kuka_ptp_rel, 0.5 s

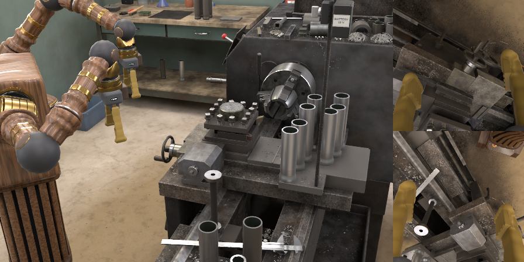R joints 160 85 58 124 -64 -117 44, 282 -402 379, 1 -1 -100, 1 100 -1, 100. L joints 145 -7 47 84 -23 -67 53, 429 -40 341, 0 0 -100, 0 100 0, 100. Torso joints 505. Camera 58 -1534 934, 34 83 -45, 92 -40 -4

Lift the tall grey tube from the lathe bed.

R: PTP_REL {A1 -3.57, A2 6.59, A3 -3.90, A4 -10.87, A5 -17.99, A6 2.06, A7 -10.40}
L: PTP_REL {A1 0.02, A2 0.05, A3 -0.01, A4 0.06, A5 0.00, A6 0.03, A7 -0.01}
